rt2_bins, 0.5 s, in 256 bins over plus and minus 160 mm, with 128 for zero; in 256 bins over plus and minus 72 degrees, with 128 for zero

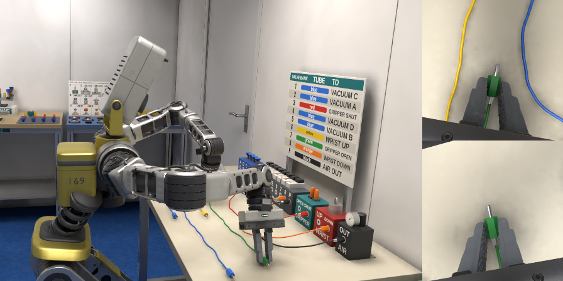R 388 -420 20, 0 -37 -93, -100 1 0, 15. L 388 113 19, 0 38 -93, 100 -2 -1, 15. Base. Camera -87 -1348 521, 31 93 -19, 95 -31 6

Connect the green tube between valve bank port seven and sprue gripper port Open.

0 158 162 179 128 128 154 229 159 108 179 128 128 103 228 128 128 128
